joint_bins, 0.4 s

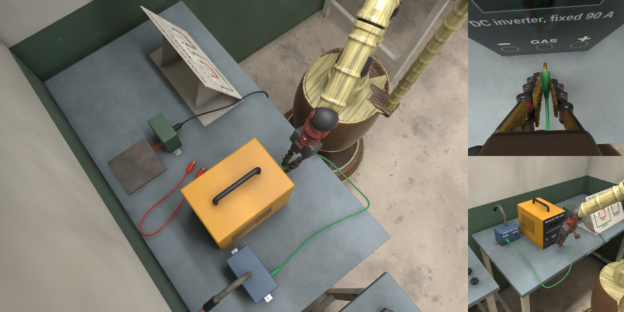R joints -13 -26 43 113 -17 33 39, 472 56 886, 35 -9 -93, -23 -97 0, 14. Torso joints 41. Base. Camera 883 223 2136, -23 -25 -94, -66 75 -4

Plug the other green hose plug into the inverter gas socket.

130 129 128 127 129 128 126 1 128 128 128 128
